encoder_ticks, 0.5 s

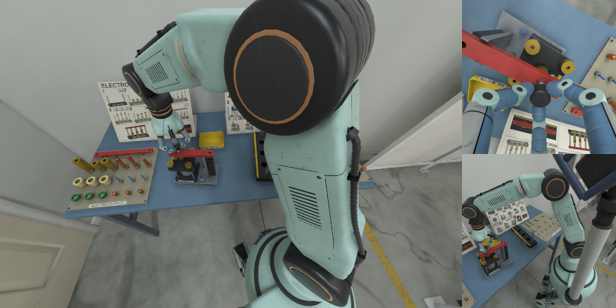R joints -26 17 92 -3 64 -36, 442 216 1081, -1 1 -100, 45 89 0, 20, tips 0 -16 146, 16 9 146, -17 10 146. Torso joints 280. Base. Head -24 54. Camera 39 180 1520, 53 -24 -81, -41 -91 0
1750,2244,3098,2011,2774,1639,20,0,-16,146,16,9,146,-17,10,146,280,0,0,2048,1775,2666

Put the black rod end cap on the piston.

1752,2256,3096,2016,2768,1636,5,0,-6,141,2,1,139,-4,4,140,280,0,0,2048,1775,2666
